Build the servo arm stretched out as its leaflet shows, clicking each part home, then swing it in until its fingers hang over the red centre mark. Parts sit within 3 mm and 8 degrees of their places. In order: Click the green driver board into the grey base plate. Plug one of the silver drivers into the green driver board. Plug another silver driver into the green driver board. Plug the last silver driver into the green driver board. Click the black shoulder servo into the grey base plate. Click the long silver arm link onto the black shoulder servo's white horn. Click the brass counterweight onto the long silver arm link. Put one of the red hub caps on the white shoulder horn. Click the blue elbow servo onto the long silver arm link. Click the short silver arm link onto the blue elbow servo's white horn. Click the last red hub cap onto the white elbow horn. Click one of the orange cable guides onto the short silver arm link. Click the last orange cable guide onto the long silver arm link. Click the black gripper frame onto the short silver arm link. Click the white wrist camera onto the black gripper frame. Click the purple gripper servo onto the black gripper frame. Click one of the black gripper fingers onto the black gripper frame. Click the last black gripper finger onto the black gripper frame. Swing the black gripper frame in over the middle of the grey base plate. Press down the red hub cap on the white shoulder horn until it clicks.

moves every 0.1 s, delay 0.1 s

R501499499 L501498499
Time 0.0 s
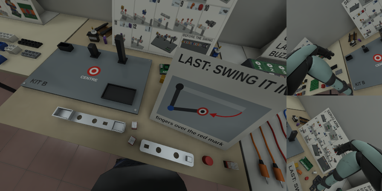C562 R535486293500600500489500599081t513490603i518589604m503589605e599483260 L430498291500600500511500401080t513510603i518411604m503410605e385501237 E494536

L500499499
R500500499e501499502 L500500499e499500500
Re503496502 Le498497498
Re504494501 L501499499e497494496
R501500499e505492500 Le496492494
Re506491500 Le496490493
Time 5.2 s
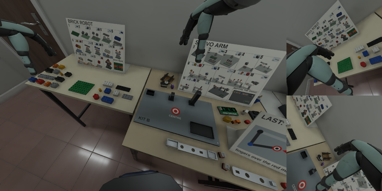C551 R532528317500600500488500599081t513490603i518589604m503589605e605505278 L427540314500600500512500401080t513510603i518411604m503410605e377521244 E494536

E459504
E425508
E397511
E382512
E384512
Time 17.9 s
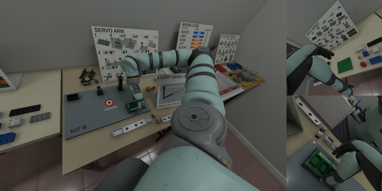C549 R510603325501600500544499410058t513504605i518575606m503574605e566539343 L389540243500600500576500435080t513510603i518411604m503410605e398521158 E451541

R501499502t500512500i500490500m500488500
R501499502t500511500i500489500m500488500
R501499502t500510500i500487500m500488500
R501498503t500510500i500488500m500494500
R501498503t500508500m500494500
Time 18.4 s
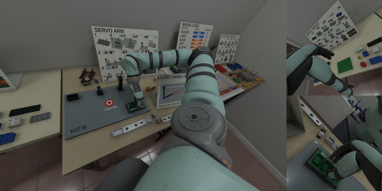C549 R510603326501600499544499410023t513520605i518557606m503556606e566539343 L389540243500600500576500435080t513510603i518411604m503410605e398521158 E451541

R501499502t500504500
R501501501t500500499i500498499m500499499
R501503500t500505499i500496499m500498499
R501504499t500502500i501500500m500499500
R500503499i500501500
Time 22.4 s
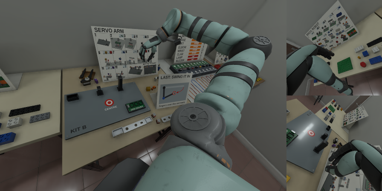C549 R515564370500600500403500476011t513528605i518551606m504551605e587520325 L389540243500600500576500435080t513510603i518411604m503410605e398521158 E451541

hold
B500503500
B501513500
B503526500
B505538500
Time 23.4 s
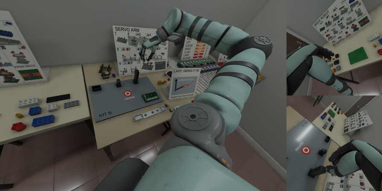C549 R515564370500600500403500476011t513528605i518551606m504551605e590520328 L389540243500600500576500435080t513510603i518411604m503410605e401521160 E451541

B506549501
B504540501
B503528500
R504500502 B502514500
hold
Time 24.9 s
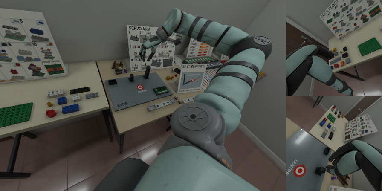C549 R515564370500600500403500476011t513527605i518551606m504551605e587520325 L389540243500600500576500435080t513510603i518411604m503410605e398521158 E451541

Rt500474501i497530500m501486472
Rt500471498i496530497m501489467
Rt501479498i498518497m500498475
Rt501486497i498509497m501501486
Rt500493498
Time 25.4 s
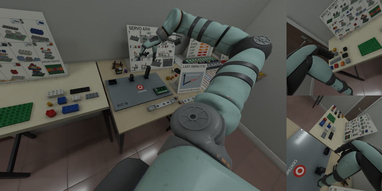C549 R515564370500600500403500476054t513495605i514587605m505536567e587520325 L389540243500600500576500435080t513510603i518411604m503410605e398521158 E451541

Rt500496499m500500497
hold
R507502496500497500500t500510501i500489502m500500499
R520508491500491500500t500516501i500483502
R534514485500484500500t500515501i500484501
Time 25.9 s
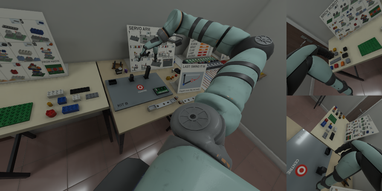C549 R517566369500600500404500472052t513495604i513582605m505537563e588519325 L389540243500600500576500435080t513510603i518411604m503410605e398521158 E451541

R544519481500476501500t500511500i500488500
R548522481500471501500t500512500i500488500
R546522481499469500500t500512500i500490500
R544521482499469500500t500509500i500495500
R542520483499469500500t500502500i500497500
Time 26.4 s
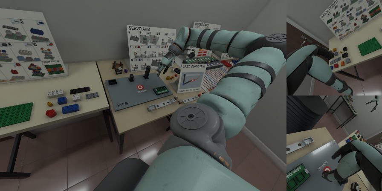C549 R541577360498600499429498430022t513515605i513562605m505537563e592515318 L389540243500600500576500435080t513510603i518411604m503410605e398521158 E451541

R542520483499468499500i500499500
R542520482499468499500t500503499i500494499m500500499
R543521482499468499500t500502500i500499500m500500499e501501500
R544523482499468499500t500504500i500497500
R543525482499470499500t500501500i500502500m500500501
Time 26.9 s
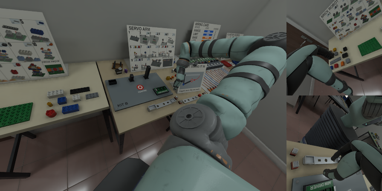C549 R565590351498600497481496402017t513518604i513559605m505537562e592514317 L389540243500600500576500435080t513510603i518411604m503410605e398521158 E451541

R541525483499474499500m500500501
R533522486499480499500i499502500
R521518490500487498500
R511512494500493499500
R504504497500497499500
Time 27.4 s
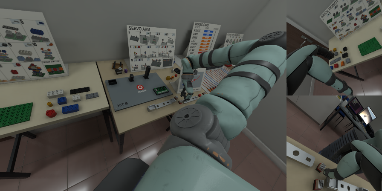C549 R582602344500600495518495402017t513519604i513560605m505537562e592513317 L388540243500600500576500435080t513510603i518411604m503410605e398521158 E451541

R501500499
hold
hold
R500507498501500500500
R499515498501501500500
R499514498
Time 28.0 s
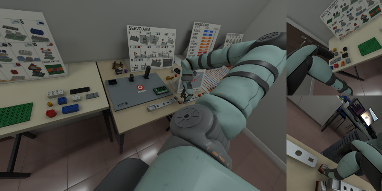C549 R582605344501600495520495402017t513519604i512560605m505537562e591514318 L388540243500600500576500435080t513510603i518411604m503410605e398521158 E451541

R500510499
hold
hold
hold
R500499499t499505500i500495500
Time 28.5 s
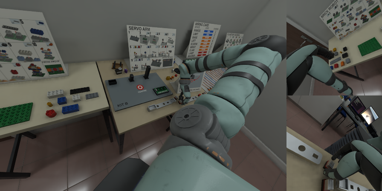C549 R582610344501600495519495402017t513519604i512560605m505537562e591516320 L388540243500600500576500435080t513510603i518411604m503410605e398521158 E451541

R500499499
Rt500504500i500495500
Rt500504500i500495500
Ri500495500
Rt500503500i501495500
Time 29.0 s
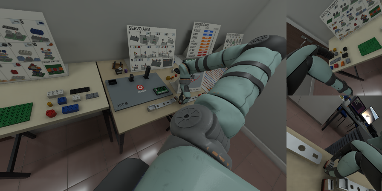C549 R582610344501600495519495402009t513524604i513555605m505537562e591516320 L388540243500600500576500435080t513510603i518411604m503410605e398521158 E451541

Rt500504500i501494500
Rt500502499i500497499
Rt501506498i501493497m500500498
Rt501510497i501490496m500500497
Rt501511497
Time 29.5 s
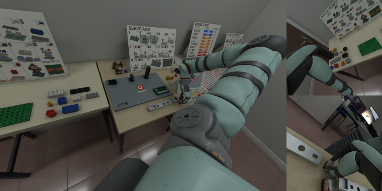C549 R582610344501600495519495402006t513526604i513551605m505537562e591516320 L388540243500600500576500435080t513510603i518411604m503410605e398521158 E451541

Rt501511497m500500497
R500497499
R500495499m500500497
R501492499
R501489499
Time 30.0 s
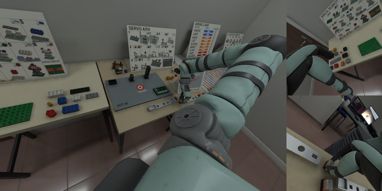C549 R582609344501600495519495402005t513526604i513550605m505537557e591516320 L388540243500600500576500435080t513510603i518411604m503410605e398521158 E451541

R500488498m500500498
R500489499
R500492499
Rm500500498
hold
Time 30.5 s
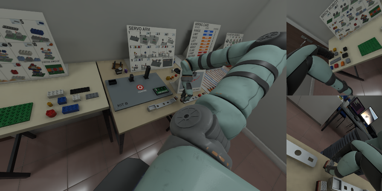C549 R582604344501600495519495402005t513526604i513550605m505537555e591514318 L388540243500600500576500435080t513510603i518411604m503410605e398521158 E451541

hold
R493486495m500501499
R484473491e504491487
R472468492e504494490
R460470497499499501500
R455480512497495502500
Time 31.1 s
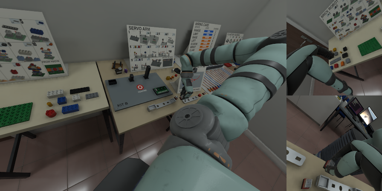C549 R575595342501600496519496402005t513527604i513550605m505538553e593510313 L389540243500600500576500435080t513510603i518411604m503410605e398521158 E451541

R454492527495491504500
R458504536493488505500
R463511539493486505500
R472516532494488505500
R481519523496492504500
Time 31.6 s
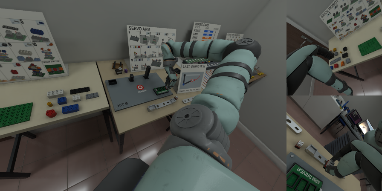C549 R551593355497599486537488408005t513527604i513550605m505538553e584525330 L388540243500600500576500435080t513510603i518411604m503410605e398521158 E451541

R490518513499495502500
R497514504
R499507500
R500502499
hold
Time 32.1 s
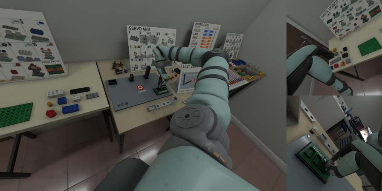C549 R546601362495598481545486412005t513527604i513550605m505538553e578536338 L389540243500600500576500435080t513510603i518411604m503410605e398521157 E451541

hold
R500499498500500499500
R500501498
R500501498
R500500499
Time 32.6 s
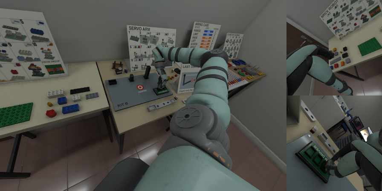C549 R546602362496598481545485412005t513527604i513550605m505538553e577537338 L389540243500600500576500435080t513510603i518411604m503410605e398521158 E451541

R501500500
R501500501501500499500
R500500499503500498500
R499500497506500498500
R499500496509501498500
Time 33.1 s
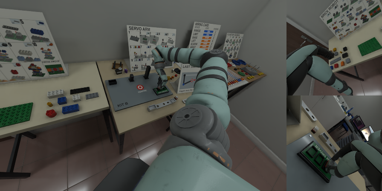C549 R546603363497599485545487411005t513527604i513551605m505538553e577537338 L389540243500600500576500435080t513510603i518411604m503410605e398521158 E451541

R499499495510501497500
R500499496507500497500
R500499497504500499500
R500499498502500500500
hold
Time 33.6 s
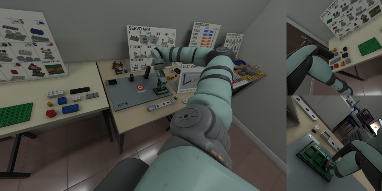C549 R545604362501600498544497410005t513527604i513551605m505538553e580534336 L389540243500600500576500435080t513510603i518411604m503410605e398521158 E451541

hold
R501500499
R500502499
R500502499
R500502499
hold
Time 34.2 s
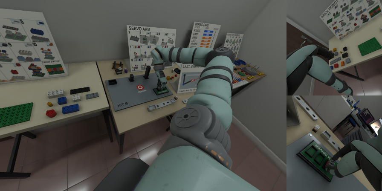C549 R545604362501600498544498410005t513527604i513551605m505538553e580534336 L389540243500600500576500435080t513510603i518411604m503410605e398521158 E451541

hold
R501500499
R501498499
R500497499
R500496499
R501496499
hold
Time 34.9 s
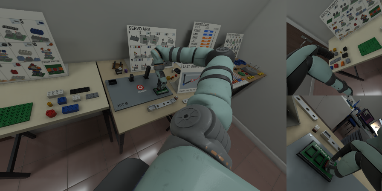C549 R545604362501600498544497410005t513527604i513551605m505538553e580534336 L389540243500600500576500435080t513510603i518411604m503410605e398521158 E451541

hold
Rt502508498i501492498
Rt500503499i500497499
Rt500499500i500501500
Rt500499500
Rt500498500i500502500
Rt500497500i500502500
Rt500494500i500506500m500500501
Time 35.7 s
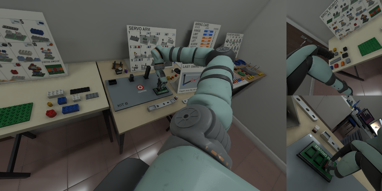C549 R545603362501600498544497410008t512525604i513553606m505538553e580533336 L389540243500600500576500435080t513510603i518411604m503410605e398521158 E451541

Rt500495500m500501503
Rm500499506
Rm500500505
R501496498m500500504
R507485496501499498500m500500502
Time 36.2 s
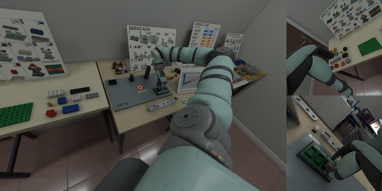C549 R545603362501600498544497410016t512520604i513559606m505537558e580534336 L389540243500600500576500435080t513510603i518411604m503410605e398521158 E451541

R516476493502497496500m500500502
R534482487504493492500
R551493481505489489500
R554502479505488488500m500500501
R547509481505490489500e509483483
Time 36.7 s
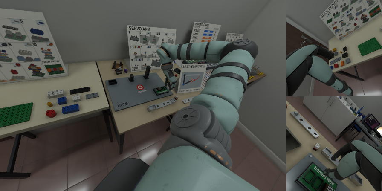C549 R560597357512599504553497415016t512520604i513559606m505538561e585522328 L389540243500600500576500435080t513510603i518411604m503410605e398521158 E451541

R533513487504493492500m500499501
R518514493502496495500
R508508497
R502501498500499499500
R501499498
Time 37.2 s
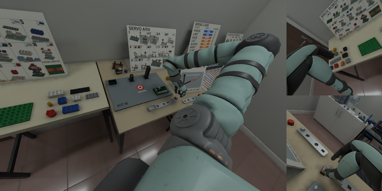C549 R576603352523597512562495421016t512520604i513559606m506537562e588517323 L388540243500600500576500435080t513510603i518411604m503410605e398521158 E451541

hold
R500500499
R500508500500501501500
R501515500500502501500
R501514499
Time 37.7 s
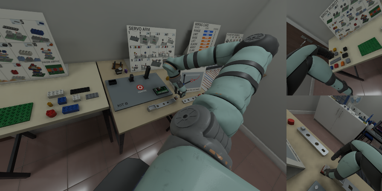C549 R576605352523597512562495421016t512520604i513559606m506537562e588518324 L388540243500600500576500435080t513510603i518411604m503410605e398521158 E451541

R500510498
R500504498501500500500
hold
hold
Rt501502500i500496500
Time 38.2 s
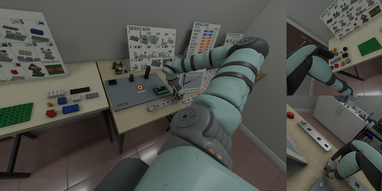C549 R576610352523597512561496421016t512520604i513559606m506537562e587521326 L388540243500600500576500435080t513510603i518411604m503410605e398521158 E451541

Rt501504500i500494500
Rt500504500i500494500
Rt500504500i500494500
Rt500504500i501494500
Ri501494500
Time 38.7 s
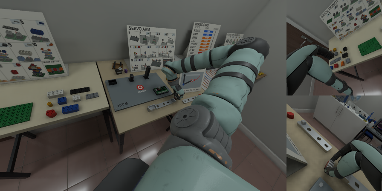C549 R576610352523597512561496421008t513524604i513552606m506537562e587521326 L388540243500600500576500435080t513510603i518411604m503410605e398521158 E451541

Rt500500499i500497499
Rt500504499i500494498
Rt501509497i501491496m500500497
R501496499t501512497i502490496
R501493499
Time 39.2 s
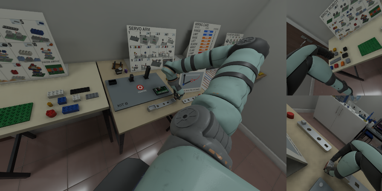C549 R576610352523597512561496421006t513525604i513549605m506537560e587521326 L388540243500600500576500435080t513510603i518411604m503410605e398521158 E451541

R500490499m500500497
R500488499
R500489499m500500497
R500491499
Rm500500498
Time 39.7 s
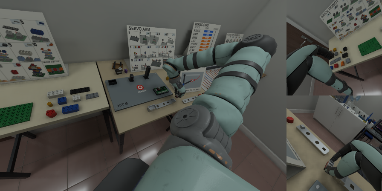C549 R576605352523597512561496421005t513525604i514549605m506537556e587518324 L388540243500600500576500435080t513510603i518411604m503410605e398521158 E451541

R501497499
Rm500500498
hold
R498497500
R488490506498503501500m500501499
R476482513496506501500
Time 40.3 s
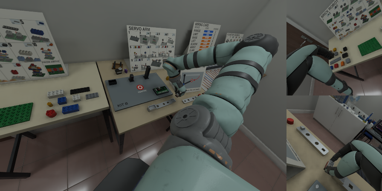C549 R575604353523597512560495420005t513525604i514549605m506537554e587517324 L388540243500600500576500435080t513510603i518411604m503410605e398521158 E451541

R463479520493510502500
R455481524492513503500
R458493522493512504500
R467505517495509504500
R482512508
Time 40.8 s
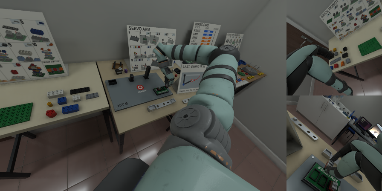C549 R554597363519598495544487411006t513525604i514549605m506538553e581531334 L389540243500600500576500435080t513510603i518411604m503410605e398521158 E451541

R494513501499501500500
R500507499
R501502499
R500499499501500501500
hold
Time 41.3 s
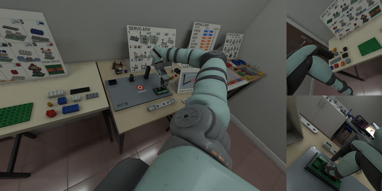C549 R551602365518598493542486410006t513525604i514549605m506538553e577538338 L389540243500600500576500435080t513510603i518411604m503410605e398521158 E451541

Rt502511497i501491497
R501499498
R500500497500500499500
R500501497501500499500
R500501498
